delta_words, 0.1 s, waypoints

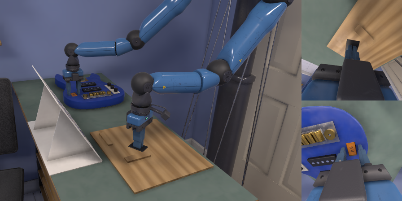R -361 591 1411, 0 100 0, -86 0 -51, 39. L -3 543 872, 0 100 0, 48 0 88, 3. Base. Camera 652, 3 40 92, 100 -7 0

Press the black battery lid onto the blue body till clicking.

R right 1 away 1 tipaway 0 close 6 L down 1 close 3 B500500500
